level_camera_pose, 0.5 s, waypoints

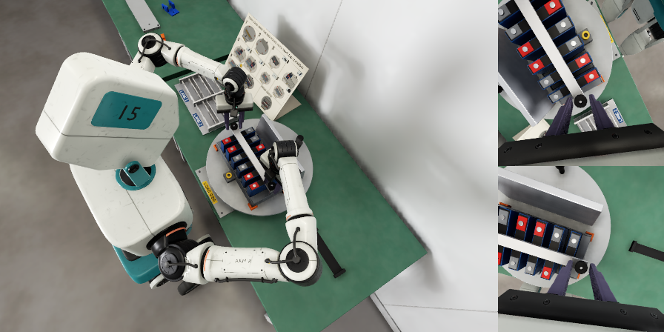R 141 915 359, 0 100 0, 64 0 -77, 41. L -4 916 614, 0 100 0, -99 0 -15, 41. Base. Camera 1096, 6 90 43, 100 -6 0
R535729340500600500564500423041 L499729403500600500401500485041 B500500500

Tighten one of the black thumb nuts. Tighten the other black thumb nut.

R535729340500600500597500522041 L499729403500600500469500405041
